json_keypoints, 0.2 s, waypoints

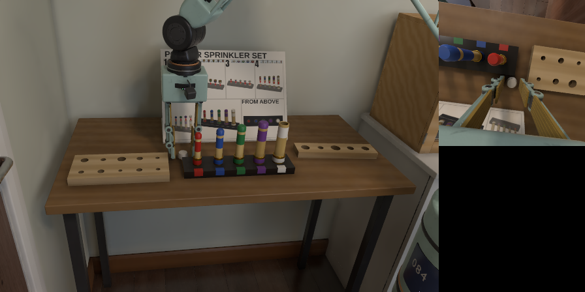R 683 -421 837, 0 0 -100, 100 0 0, 46. Base. Camera 766 509 1368, -18 -86 -48, -98 17 6
{"arm": {"points": [683.7, -421.3, 957.0, 650.7, -421.0, 837.1, 716.2, -420.9, 836.9]}, "base": [0.0, 0.0, 0.000]}

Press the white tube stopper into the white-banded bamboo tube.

{"arm": {"points": [683.5, -421.1, 957.7, 650.8, -421.0, 837.7, 716.3, -420.9, 837.7]}, "base": [-0.2, 0.0, 0.000]}
